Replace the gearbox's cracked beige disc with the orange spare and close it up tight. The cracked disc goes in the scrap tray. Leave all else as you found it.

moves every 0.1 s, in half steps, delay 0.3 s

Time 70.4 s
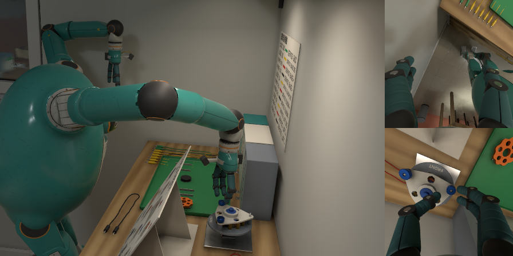C518 R533643531500600500469500595030t500476646i512523647m488523646e483559481 L421597693499600500535500406126t500575645i512426647m488426647e349552709

R500520500t500508498i500494499m500494499
R500510500t500497501i500501501m500500501
hold
Ri500503501
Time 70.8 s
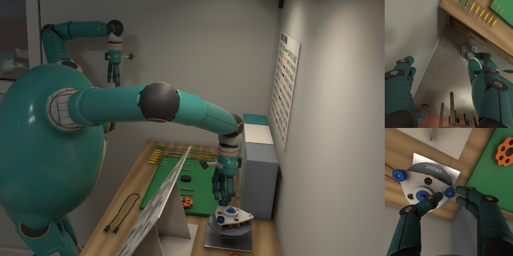C518 R533647532499600500469500595022t500481644i512520646m488521646e485560482 L421597693499600500535500406126t500575645i512426647m488426647e350552709

hold
Rt500503500i500496500m500496500
R500500500500498500500t500510500i500495500m500490500
R500500500500494500500i500495500m500495500
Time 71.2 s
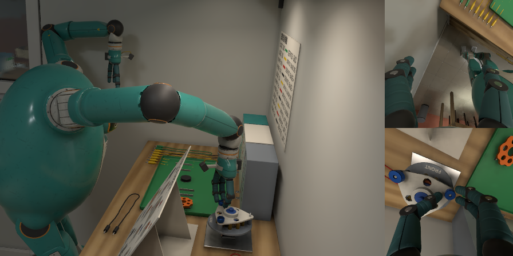C518 R533648532500600500469500595025t500478645i512521647m488520647e485560482 L421597693499600500535500406126t500575645i512426647m488426647e349552709

R500500500500492500500t500504500i500495500m500495500
R500500500500492500500i500498500m500499500
R500502500500492500500t500506497i500494498m500494498
R500502500500484500500t500513494i500489496m500489496
R500500502500448500500t500517492i500486494m500486494
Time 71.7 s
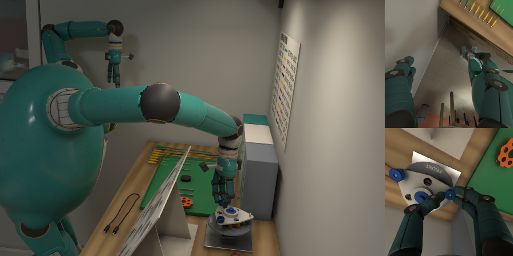C518 R533648532500600500465500594014t500484646i512517647m488515647e485561482 L421597693499600500535500406126t500575645i512426647m488426647e349552709

R500500502500410500500m500488495e500498502
R500500502500392500500m500488495
R500498502500390500500t500516493
R500500502500388500500
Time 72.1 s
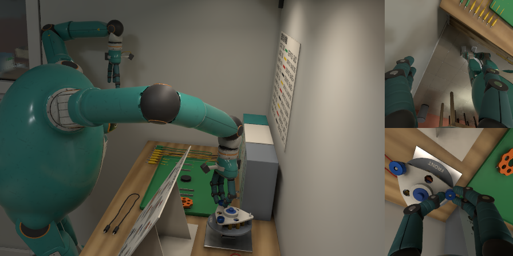C518 R533648532500600500440500580011t500486645i512515646m488513646e485561482 L421597693499600500535500406126t500575645i512426647m488426647e349552709

R500498502500388500500
R500498502500388500500e500500500
R500500502500388500500
R499498502500388500500
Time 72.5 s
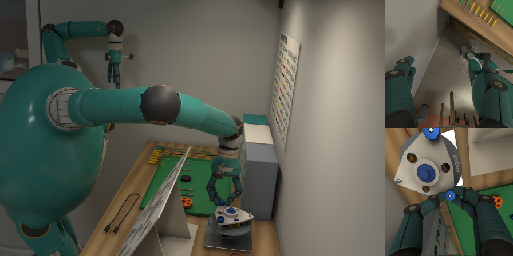C518 R533648533500600500400500509011t500486645i512515646m488513646e485562482 L421597693499600500535500406126t500575645i512426647m488426647e349552709

R498498500500388500500
R500500500500388500500e498496499
R498500500500388500500
R498498500500388500500
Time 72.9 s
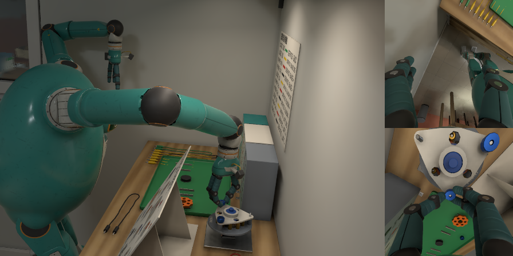C518 R532648533500600500427499432011t500486645i512515646m488513646e485563482 L421597693499600500535500406126t500575645i512426647m488426647e349552709

R500500498500388500500
R500500498500388500500
R500498498500394500500
R500500500500434500500e500496502
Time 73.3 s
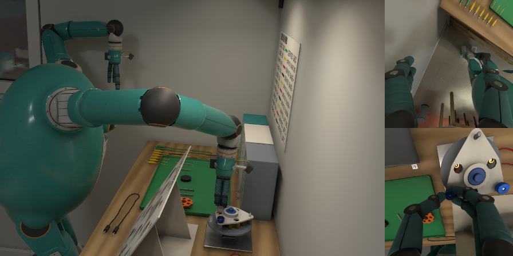C518 R532648533500600499502499400011t500486645i512515646m488513646e485563481 L421597693499600500535500406126t500575645i512426647m488426647e349551709

hold
hold
hold
R502500500502502500500t500508497i500494498m500494498
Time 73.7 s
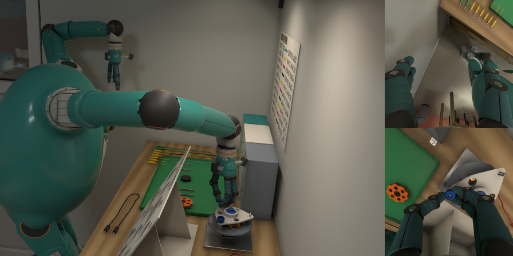C518 R532648533500600499559499419011t500486645i512515646m488513646e485563481 L421597693499600500535500406126t500575645i512426647m488426647e349552709

R502500500502514500500t500501500i500499500m500499500
R502500501500552500500t500499500i500502500m500502500
R502500501500592500500t500498500i500503500m500503500
R502500501500610500500t500497500i500504500m500503500
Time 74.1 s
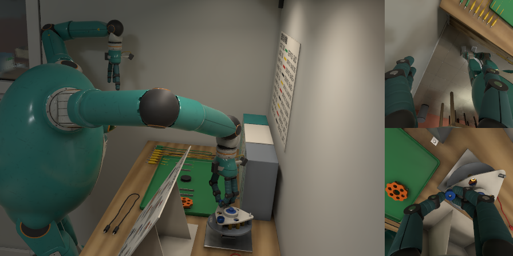C518 R532648533500600500555500417012t500485645i512515646m488513647e484563481 L421597693499600500535500406126t500575645i512426647m488426647e349552709

R502500501500614500500t500497499m500502499e501492504
R502500500500614500500
R502500500500614500500m500502500
R502500500500614500500m500501500
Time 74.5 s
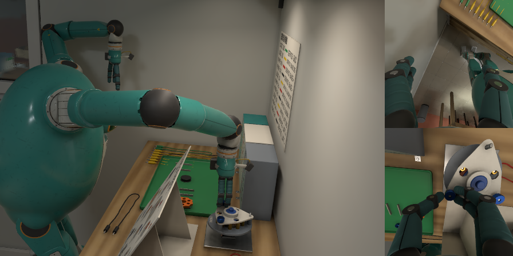C518 R532648533500600500483500402019t500482645i512519646m488517647e485563481 L421597693499600500535500406126t500575645i512426647m488426647e349552709

R502500500500614500500m500501501
R501500498500614500500t500499501m500501500e498492500
R501500498500614500500m500501500
R501500498500614500500t500499501m500501500
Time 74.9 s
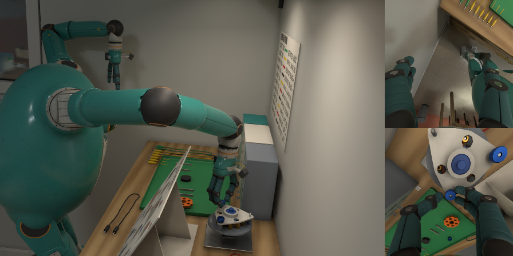C518 R533648533500600500414500449021t500481644i512519647m488519646e485563482 L421597693499600500535500406126t500575645i512426647m488426647e349552709

R500500498500614500500
R499500496500614500500e499490502
R499500496500614500500
R500500500500614500500
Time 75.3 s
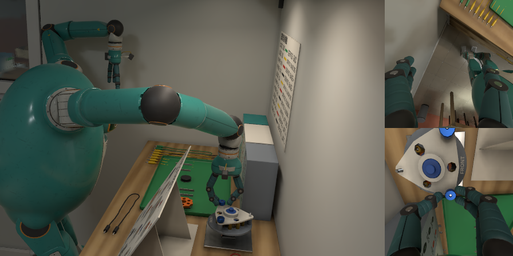C518 R533648532500600500405500531023t500479645i512519647m488519647e485562482 L421597693499600500535500406126t500575645i512426647m488426647e349552709

R498502499500606500500
R500500498500566500500
R500500500500524500500
hold
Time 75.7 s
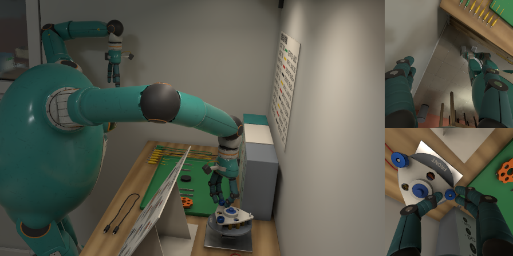C518 R533648532500600500459500591023t500479645i512519647m488520647e485560482 L421597693499600500535500406126t500575645i512426647m488426647e349551709

hold
hold
hold
R500500498500496500500t500505500i500495500m500495500
R498500499500494500500
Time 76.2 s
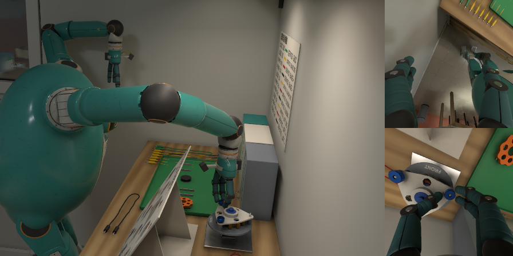C518 R533648532500600500469500595023t500479645i512519647m488520647e485560482 L421597693499600500535500406126t500575645i512426647m488426647e349551709

R498500500500492500500t500505500i500495500m500495500
R500500500500484500500t500505500i500495500m500495500
R500500500500448500500t500501500i500499500m500499500
R502500501500410500500t500505498i500496498m500497498e503500503
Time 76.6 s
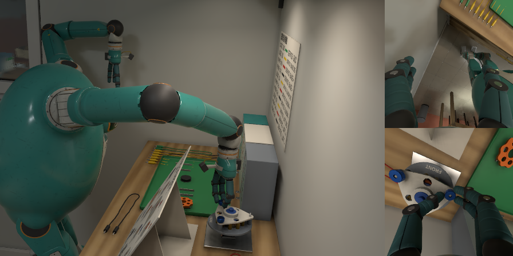C518 R532648532500600500465500594015t500483646i512516647m488516647e485560482 L421597693499600500535500406126t500575645i512426647m488426647e349551709

R502500501500392500500t500508496i500493497m500494497
R500500502500388500500t500511495i500491496m500492497
R500500502500388500500
R501498504500386500500i500491497
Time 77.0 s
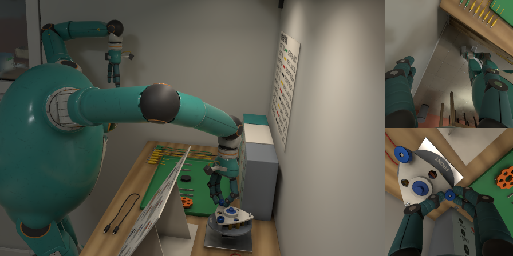C518 R533648532500600500420500560013t500485645i512515647m488514646e485561482 L421597693499600500535500406126t500575645i512426647m488426647e349551709

R499498502500386500500e500496502
R499498502500386500500
R499500502500386500500
R499500502500388500500
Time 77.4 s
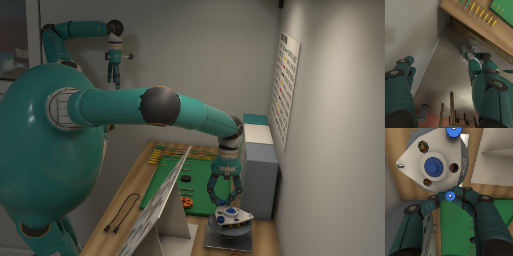C518 R533648533500600500402500479012t500485645i512515646m488514646e485562482 L421597693499600500535500406126t500575645i512426647m488426647e349551709

R496498501500388500500
R496500501500386500500
R496500501500386500500e500500500
R498498499500388500500
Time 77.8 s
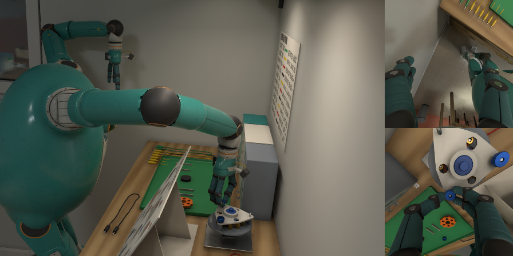C518 R532648533500600500451500413012t500485645i512515646m488514646e485563481 L421597693499600500535500406126t500575645i512426647m488426647e349551709

R498498499500388500500
R498500499500394500500
R498500499500434500500
R500500500500476500500
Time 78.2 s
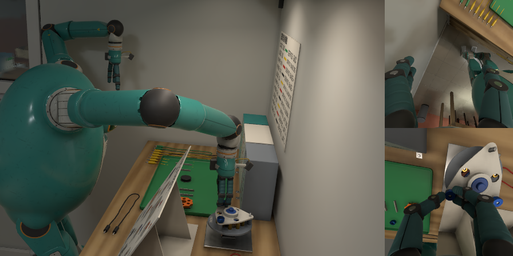C518 R532648533500600500533500405012t500485645i512515646m488514646e484563481 L421597693499600500535500406126t500575645i512426647m488426647e349552709

R500500500
hold
hold
hold
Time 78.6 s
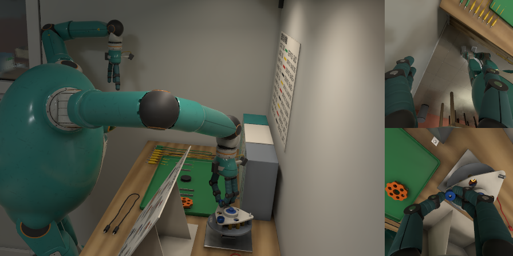C518 R532648533500600500559500419012t500485645i512515646m488514646e484564480 L421597693499600500535500406126t500575645i512426647m488426647e349551709

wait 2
R500500500500504500500t500505498i500495498m500496498
R500500500500514500500t500501500i500499500m500499500
R500500500500552500500t500499500i500501500m500501500e501492504
R500500502500592500500t500497500i500503500m500503500
R502500501500610500500t500496500i500504500m500504500
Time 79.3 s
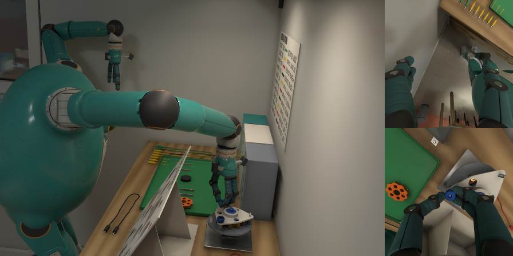C518 R532648533500600500555500417013t500485645i512515646m488514646e484564480 L421597693499600500535500406126t500575645i512426647m488426647e349552709

R502500501500614500500i500504500
R502500500500614500500e501492504
R502500500500614500500t500499500m500502500
R502498500500614500500t500499500
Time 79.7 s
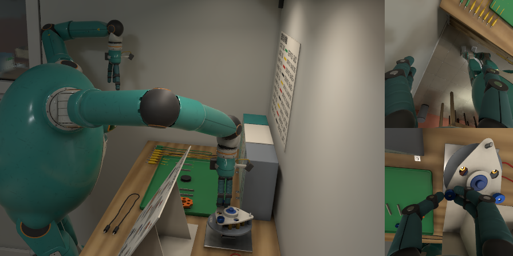C518 R532648533500600500482500402020t500481645i512518647m488518647e485563481 L421597693499600500535500406126t500575645i512426647m488426647e349551709

R502500500500612500500t500499500
R501500498500614498500
R501500498500614498500t500499500e498492500
R501500498500614500500
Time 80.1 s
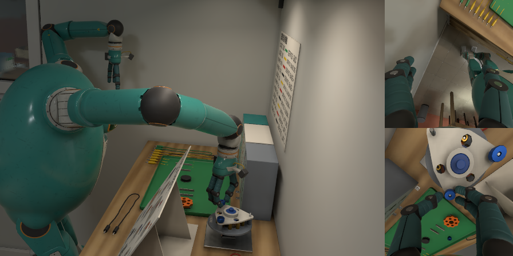C518 R532648533500600500414500449023t500480645i512520647m488520647e485562482 L421597693499600500535500406126t500575645i512426647m488426647e349551709

R500500498500614500500
R500500498500614500500
R500500498500614500500e499490502
R500500498500614500500
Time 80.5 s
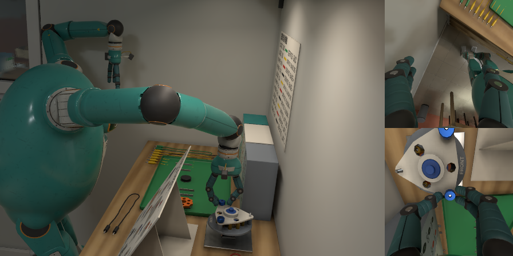C518 R533648532500600500405500532024t500479646i512520647m488520647e485561482 L421597693499600500535500406126t500575645i512426647m488426647e349552709

R500500498500606500500
R498502499500566500500
hold
hold
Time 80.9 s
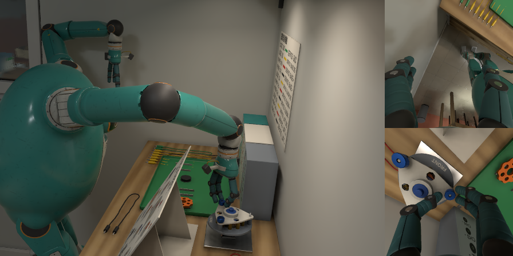C518 R533648532500600500460500591024t500479645i512520647m488520647e485560482 L421597693499600500535500406126t500575645i512426647m488426647e349551709

R500498500500500500500
hold
hold
hold
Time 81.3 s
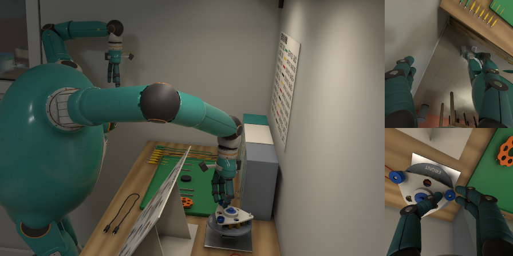C518 R532648532500600500469500595024t500479645i512520647m488520647e485560482 L421597693499600500535500406126t500575645i512426647m488426647e349551709

R502500500500496500500t500505500i500495500m500495500
R502500500500494500500
R500502502500492500500t500505500i500495500m500495500
R500500502500484500500t500505500m500495500
R500500500500448500500t500502500i500500499m500495500
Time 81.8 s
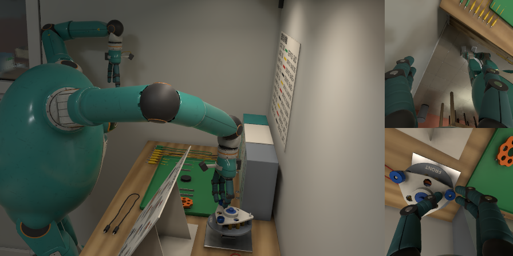C518 R533648532500600500468500595020t500481646i512518647m488518647e485560482 L421597693499600500535500406126t500575645i512426647m488426647e349551709

R502500500500410500500t500503499i500497499m500498499
R500500502500392500500t500507497i500493498m500496498e503500503
R500500502500388500500t500510496i500490497m500494497
R500500502500386500500t500508497i500492498m500495498
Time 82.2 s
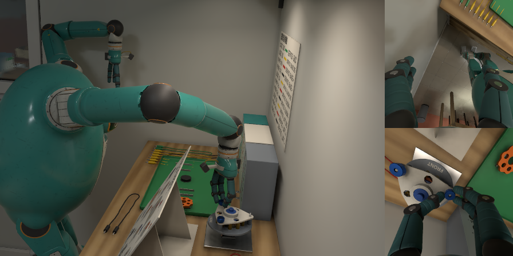C518 R533648532500600500442500581014t500484646i512517647m488514647e485561482 L421597693499600500535500406126t500575645i512426647m488426647e349551709

R500500502500388500500t500509496i500492497m500494498
R500500502500388500500t500510496i500492497
R500500502500386500500e500500500
R499500502500386500500t500509496i500491497m500493497
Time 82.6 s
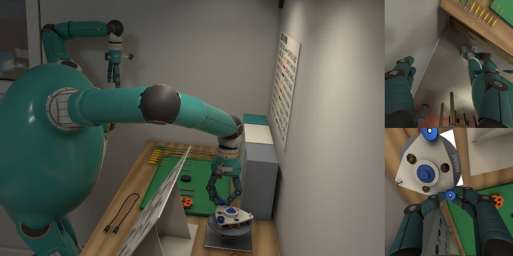C518 R533648533500600500401500511012t500485645i512515647m488514646e485562482 L421597693499600500535500406126t500575645i512426647m488426647e349552709

R499500502500386500500
R498500500500386500500
R498500500500388500500e500500500
R498500500500388500500
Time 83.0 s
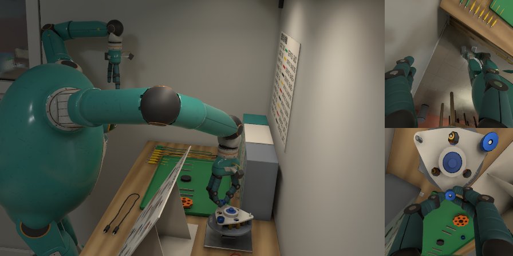C518 R532648533500600500426500433012t500486645i512515647m488514646e485563482 L421597693499600500535500406126t500575645i512426647m488426647e349552709

R498500500500386500500
R500500498500388500500
R500498498500396500500
R500500500500434500500e500496502
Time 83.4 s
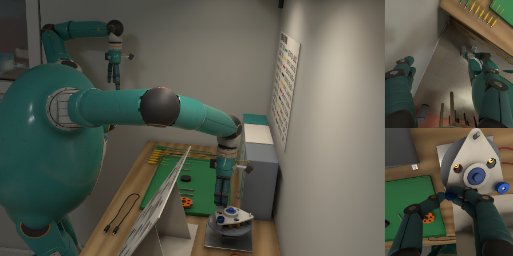C518 R532648533500600500502500400012t500485645i512515647m488513646e485563481 L421597693499600500535500406126t500575645i512426647m488426647e349552709

R500500500500476500500t500508497i500493498m500495499
hold
Rt500507498i500494498m500496499
Rt500505498i500495498m500497499
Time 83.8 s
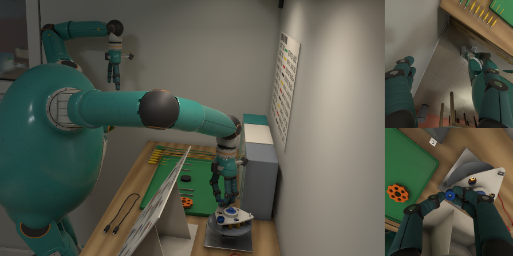C518 R532648533500600500558500419012t500485645i512515647m488513646e484563481 L421597693499600500535500406126t500575645i512426647m488426647e349552709

R500500500500504500500t500502499i500498499m500499499
R502500501500514500500t500499500i500501500m500501500
R502500501500552500500t500498500i500502500m500502500
R502500501500592500500t500497500i500504500m500503500
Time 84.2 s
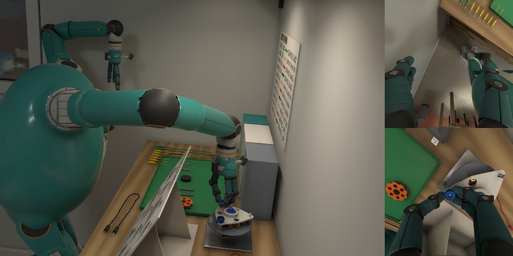C518 R532648533500600500558500418013t500485645i512515647m488514646e484563481 L421597693499600500535500406126t500575645i512426647m488426647e349552709

R502500501500608500500t500497500i500504500m500503500
R502500501500612500500t500497500m500503500
R500500500500614500500t500499500m500502500e501492504
R500500500500614500500t500499500
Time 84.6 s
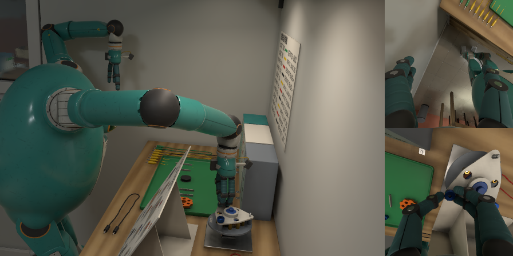C518 R532648533500600500504500400019t500481645i512518647m488517647e485563481 L421597693499600500535500406126t500575645i512426647m488426647e349552709

R502500500500614498500m500501500
R503502497500614500500t500499500
R501500498500614500500e500496502
R501500498500614500500
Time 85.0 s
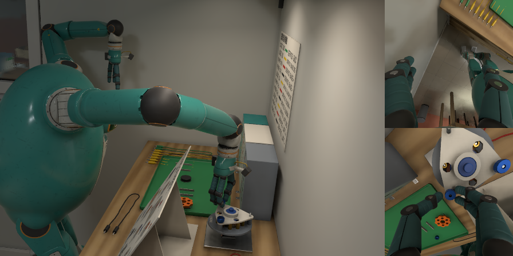C518 R533648533500600500427500432022t500480645i512520647m488519647e485562482 L421597693499600500535500406126t500575645i512426647m488426647e349552709

R501500498500614500500
R500500498500614500500e498492500
R500500498500614500500
R500500498500614500500
